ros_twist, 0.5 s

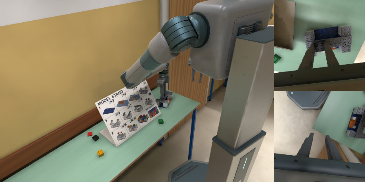R 362 -201 208, 0 0 -100, 83 56 0, 39. L 502 -6 82, 0 0 -100, 56 -83 0, 30. Base. Camera -449 701 853, 76 -39 -52, -49 -87 -8

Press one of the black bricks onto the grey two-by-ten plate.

right_twist: {linear: {x: -0.001, y: 0.000, z: 0.000}, angular: {x: 0.00, y: 0.00, z: 0.00}}
right_gripper: {position: 0.039}
left_twist: {linear: {x: 0.001, y: -0.002, z: -0.020}, angular: {x: 0.00, y: 0.00, z: 0.00}}
left_gripper: {position: 0.000}
cmd_vel: {linear: {x: 0.000, y: 0.000}, angular: {z: 0.000}}
